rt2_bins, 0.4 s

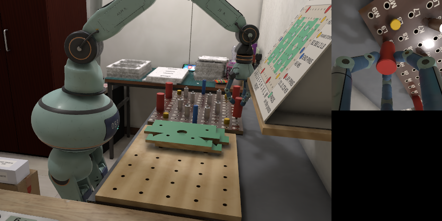R 579 93 982, 0 0 -100, -54 84 0, 27, tips 0 -22 146, 19 11 146, -18 11 146. Base. Camera 500 -1054 1311, -17 93 -32, 98 19 3

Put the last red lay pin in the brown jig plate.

0 128 129 125 129 119 128 233 128 128 128 128 128 128 127 126 128 128 128 128
